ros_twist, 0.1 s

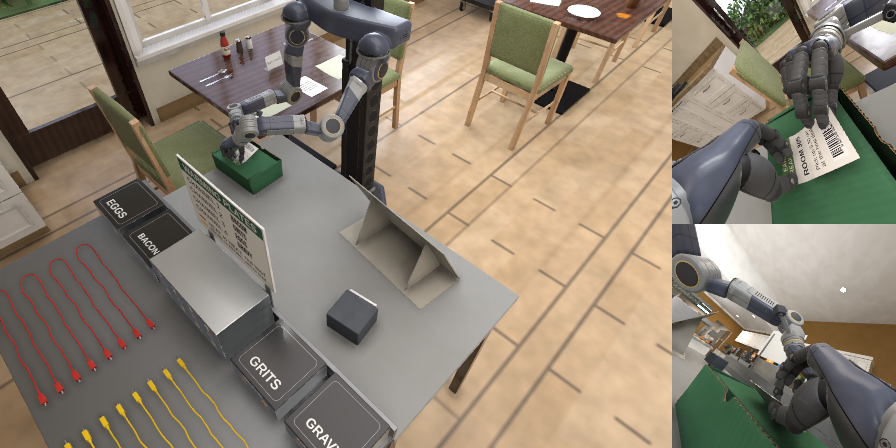R 515 -80 900, 46 77 -44, 22 38 90, 31, tips 16 22 124, 24 68 125, 7 68 125, -10 41 61, -21 40 55. L 595 -48 877, 1 0 -100, -18 98 -1, 20, tips 16 -30 125, 24 -65 125, 6 -65 125, -10 -40 66, -22 -39 59. Base. Camera 1334 1194 2035, -49 -45 -75, -68 73 0

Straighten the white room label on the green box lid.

right_twist: {linear: {x: 0.000, y: 0.000, z: 0.000}, angular: {x: 0.00, y: 0.00, z: 0.00}}
right_gripper: {position: 0.037}
right_thumb: {thumb_x: 0.000, thumb_y: 0.000, thumb_z: 0.000}
right_index: {index_x: 0.000, index_y: 0.000, index_z: 0.000}
right_middle: {middle_x: 0.000, middle_y: 0.000, middle_z: 0.000}
right_ring: {ring_x: 0.000, ring_y: 0.000, ring_z: 0.000}
right_little: {little_x: 0.001, little_y: -0.010, little_z: 0.018}
left_twist: {linear: {x: 0.000, y: 0.000, z: 0.000}, angular: {x: 0.00, y: 0.00, z: 0.00}}
left_gripper: {position: 0.011}
left_thumb: {thumb_x: -0.001, thumb_y: -0.016, thumb_z: -0.008}
left_index: {index_x: -0.005, index_y: 0.014, index_z: -0.005}
left_middle: {middle_x: 0.000, middle_y: 0.000, middle_z: 0.000}
left_ring: {ring_x: 0.001, ring_y: 0.004, ring_z: -0.019}
left_little: {little_x: 0.004, little_y: 0.000, little_z: -0.010}
cmd_vel: {linear: {x: 0.000, y: 0.000}, angular: {z: 0.00}}
